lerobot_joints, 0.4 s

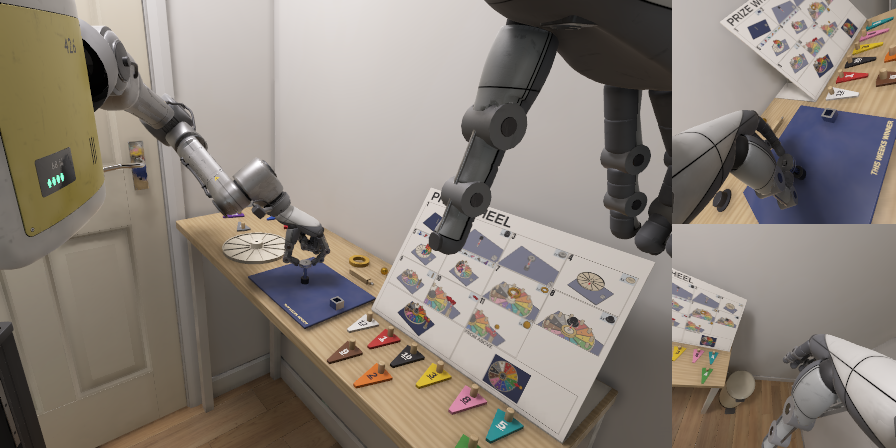R joints 46 83 -12 118 -101 91 -138, 514 -333 438, 0 0 -100, 100 0 0, 104, tips 9 -10 133, 25 112 135, 7 113 135, -11 113 131. L joints 4 72 -50 131 5 -57 75, 447 341 60, 1 1 -100, -100 1 -1, 15, tips 16 -30 122, 18 -72 124, 7 -49 68, -11 -47 60. Torso joints 823. Base. Camera 359 -525 519, 17 91 -38, 99 -16 5
{"right_j1.pos": 45.5, "right_j2.pos": 82.9, "right_j3.pos": -12.0, "right_j4.pos": 118.0, "right_j5.pos": -101.5, "right_j6.pos": 90.6, "right_j7.pos": -138.0, "right_grip.pos": 100, "right_thumb_x.pos": 8.8, "right_thumb_y.pos": -9.9, "right_thumb_z.pos": 133.1, "right_index_x.pos": 24.9, "right_index_y.pos": 112.2, "right_index_z.pos": 134.9, "right_middle_x.pos": 6.5, "right_middle_y.pos": 112.7, "right_middle_z.pos": 135.3, "right_ring_x.pos": -11.4, "right_ring_y.pos": 113.1, "right_ring_z.pos": 131.3, "left_j1.pos": 3.9, "left_j2.pos": 71.5, "left_j3.pos": -50.0, "left_j4.pos": 131.1, "left_j5.pos": 5.3, "left_j6.pos": -57.0, "left_j7.pos": 75.3, "left_grip.pos": 14, "left_thumb_x.pos": 16.2, "left_thumb_y.pos": -29.6, "left_thumb_z.pos": 122.0, "left_index_x.pos": 17.7, "left_index_y.pos": -71.6, "left_index_z.pos": 123.5, "left_middle_x.pos": 6.6, "left_middle_y.pos": -48.9, "left_middle_z.pos": 67.6, "left_ring_x.pos": -10.7, "left_ring_y.pos": -46.6, "left_ring_z.pos": 60.3, "t1.pos": 823.5, "forward.pos": 0.0, "left.pos": 0.0, "turn_left.pos": 0.0}

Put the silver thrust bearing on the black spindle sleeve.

{"right_j1.pos": 45.5, "right_j2.pos": 82.9, "right_j3.pos": -12.0, "right_j4.pos": 118.0, "right_j5.pos": -101.5, "right_j6.pos": 90.6, "right_j7.pos": -138.0, "right_grip.pos": 100, "right_thumb_x.pos": 8.8, "right_thumb_y.pos": -9.9, "right_thumb_z.pos": 133.1, "right_index_x.pos": 24.9, "right_index_y.pos": 112.2, "right_index_z.pos": 134.9, "right_middle_x.pos": 6.5, "right_middle_y.pos": 112.7, "right_middle_z.pos": 135.4, "right_ring_x.pos": -11.4, "right_ring_y.pos": 113.0, "right_ring_z.pos": 131.4, "left_j1.pos": 4.1, "left_j2.pos": 72.4, "left_j3.pos": -49.6, "left_j4.pos": 132.3, "left_j5.pos": 6.2, "left_j6.pos": -57.6, "left_j7.pos": 75.4, "left_grip.pos": 19, "left_thumb_x.pos": 16.0, "left_thumb_y.pos": -25.3, "left_thumb_z.pos": 122.1, "left_index_x.pos": 17.9, "left_index_y.pos": -75.9, "left_index_z.pos": 123.5, "left_middle_x.pos": 6.6, "left_middle_y.pos": -49.0, "left_middle_z.pos": 67.6, "left_ring_x.pos": -10.7, "left_ring_y.pos": -46.6, "left_ring_z.pos": 60.3, "t1.pos": 823.5, "forward.pos": 0.0, "left.pos": 0.0, "turn_left.pos": 0.0}
